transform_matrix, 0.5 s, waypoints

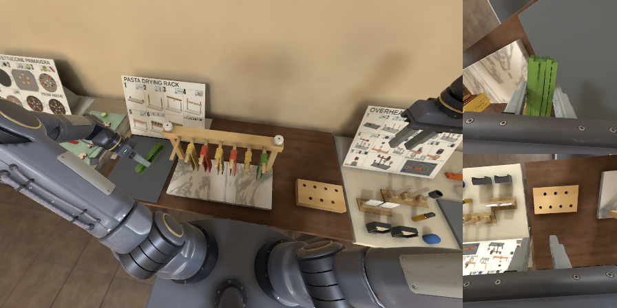R 386 -399 372, -1 0 -100, 0 100 0, 30. L 348 425 126, 1 -48 -88, 50 76 -42, 37. Base. Camera 42 11 732, 55 9 -83, 16 -99 0
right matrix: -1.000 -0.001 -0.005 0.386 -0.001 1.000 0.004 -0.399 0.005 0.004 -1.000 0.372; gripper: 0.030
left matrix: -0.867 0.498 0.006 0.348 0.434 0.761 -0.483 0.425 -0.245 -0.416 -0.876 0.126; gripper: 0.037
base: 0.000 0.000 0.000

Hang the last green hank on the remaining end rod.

right matrix: -1.000 -0.007 -0.001 0.386 -0.007 1.000 0.005 -0.399 0.001 0.005 -1.000 0.372
left matrix: -0.566 0.825 0.004 0.273 0.463 0.321 -0.826 0.383 -0.682 -0.466 -0.564 0.146; gripper: 0.032
base: 0.000 -0.001 0.000
